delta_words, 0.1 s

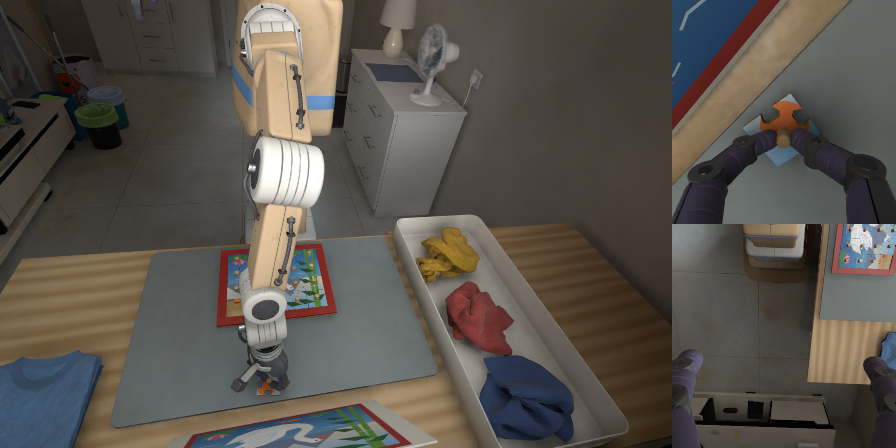R -390 189 858, 0 100 0, 19 0 -98, 126, tips 0 -74 146, 0 74 147. L -70 769 316, 0 100 0, -85 0 52, 7, tips 0 12 146, 0 -12 147. Base. Camera 805, 7 68 73, 100 -10 0

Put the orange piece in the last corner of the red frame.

R right 0 tipaway 0 L right 0 close 7t500491497i500513494 B500500500
